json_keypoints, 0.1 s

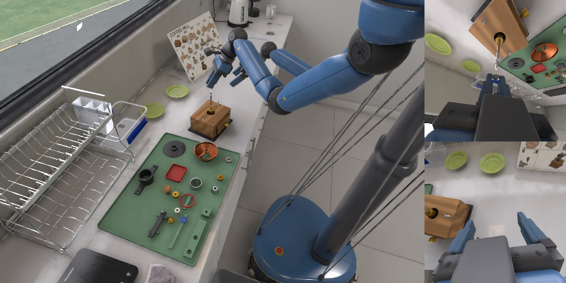R 621 -206 1002, 61 24 -75, 36 -93 0, 94. L 620 25 1097, 36 32 -88, -66 75 0, 15. Base. Camera 91 845 1737, 37 -59 -71, -84 -54 1
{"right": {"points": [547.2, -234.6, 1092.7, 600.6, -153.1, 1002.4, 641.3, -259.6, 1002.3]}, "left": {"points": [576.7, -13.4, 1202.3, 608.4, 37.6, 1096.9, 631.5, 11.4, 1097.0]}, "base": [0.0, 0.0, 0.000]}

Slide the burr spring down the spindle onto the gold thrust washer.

{"right": {"points": [547.3, -234.2, 1092.7, 600.7, -152.7, 1002.4, 641.4, -259.2, 1002.4]}, "left": {"points": [576.2, -13.8, 1196.0, 612.7, 31.5, 1090.5, 626.2, 16.2, 1090.6]}}
